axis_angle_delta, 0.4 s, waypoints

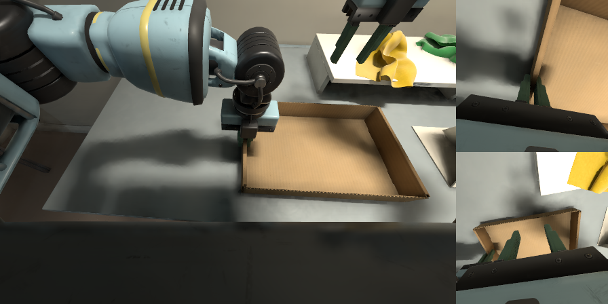R 577 -272 184, 0 0 -100, 0 -100 0, 50. L 442 -42 42, 0 0 -100, -5 -100 0, 9. Base. Head 0 60. Camera 211 0 392, 50 0 -87, 0 -100 0

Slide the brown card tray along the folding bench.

right position: 0.0 0.0 -0.2
left position: 1.2 -4.2 -0.3; rotation: 0.68 -0.19 0.71 0.7; gripper: 0.7
base: 0.0 0.0 0.0
head: 0.0 -0.1
